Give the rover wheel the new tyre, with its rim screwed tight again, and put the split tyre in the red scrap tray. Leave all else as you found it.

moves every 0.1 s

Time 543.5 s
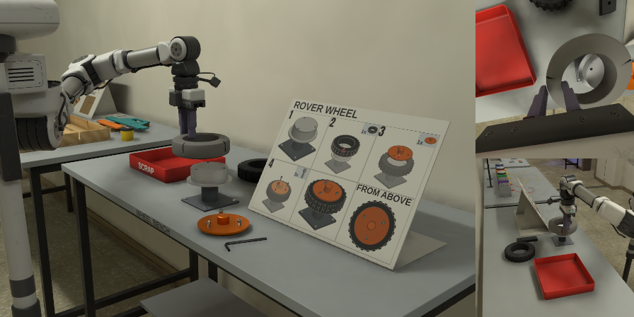C514 R467571587500600500562500421029e390531626

R481498548
R481499548
R481499548e464496496
R481498548e466492494
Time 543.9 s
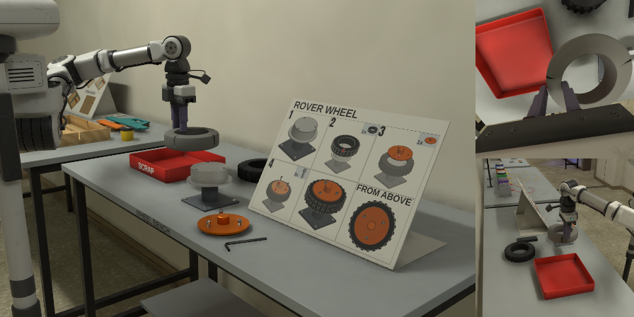C514 R460571604500600499562500421029e375531626

R480498548e471498495
R481500548
R481505548
R482512546e481507498
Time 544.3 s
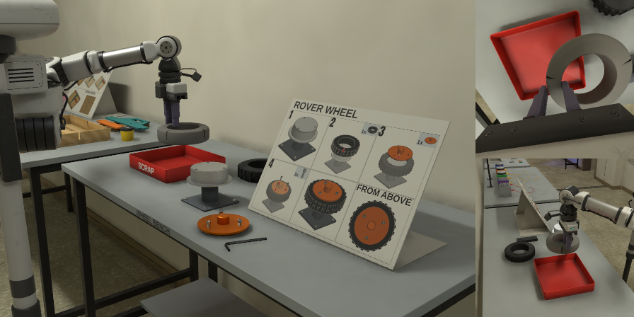C514 R452572625500600499562500421029e364532625

R483518543e482498495
R484522540
R486522535
R489519528
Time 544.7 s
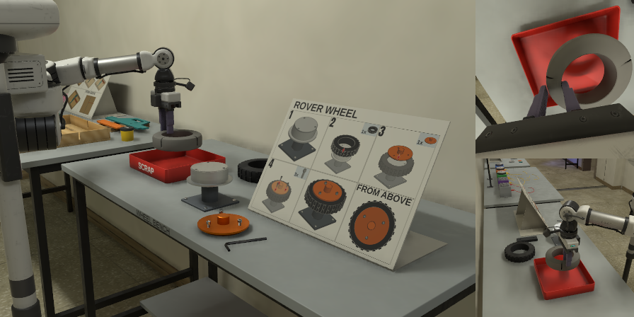C514 R445582643500600499562500421029e358534624

R493512519
R496505509
hold
R500499500
hold
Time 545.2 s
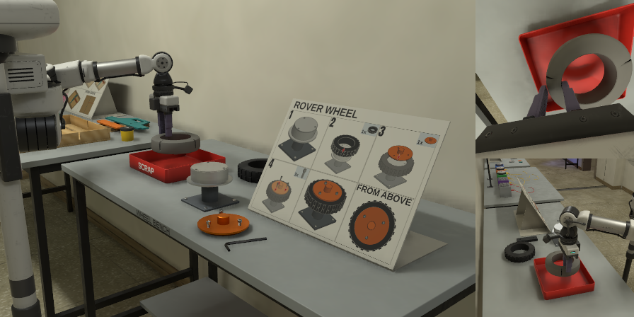C514 R443584647500600500562500421029e357536624

R500505500
R500519500
R500529500
R500528500
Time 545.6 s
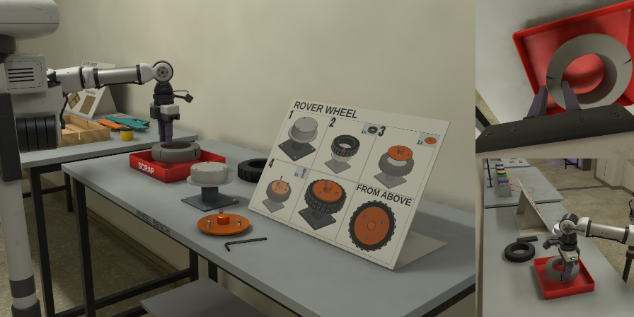C514 R443593647500600500562500421029e356540625

R500521500
R500515499
R500511499
R500508500
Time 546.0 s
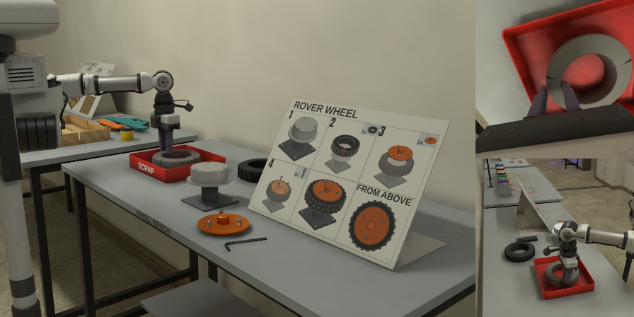C514 R443599647500600500562500421029e356543625

R500505500
hold
hold
R500502500501500500517
hold
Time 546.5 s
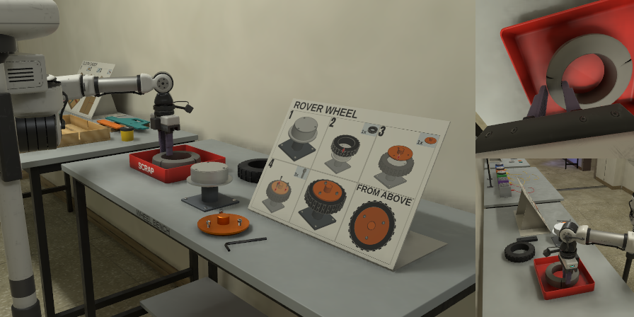C514 R443600647500600499562499421029e356544625

hold
hold
hold
R500499500
R502491499
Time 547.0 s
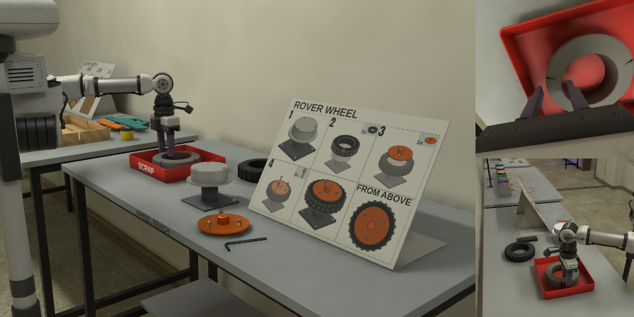C514 R443600647500600500562500421046e356544625

R505472498
R514461496
R531471491
R546488486
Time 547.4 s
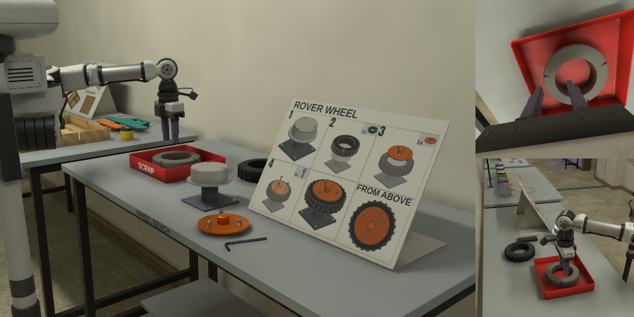C514 R450588645500600500562500422046e362538626

R553499483
R554500483
R554500484
R554500484
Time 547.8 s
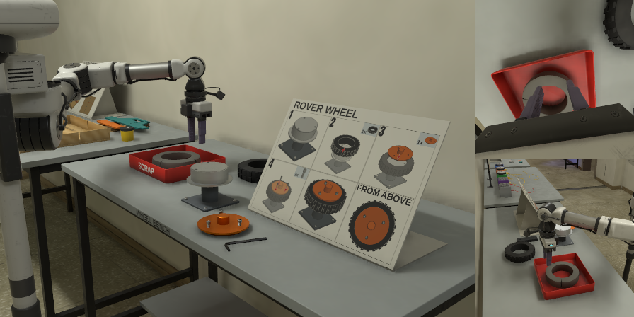C514 R472588638500600500562500421046e383536628

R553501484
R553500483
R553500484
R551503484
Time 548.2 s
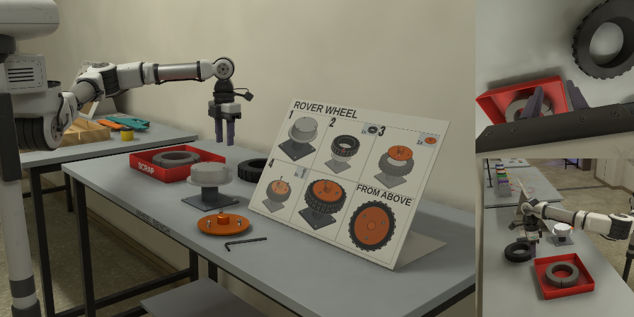C514 R494588631499600500562501422046e405536625

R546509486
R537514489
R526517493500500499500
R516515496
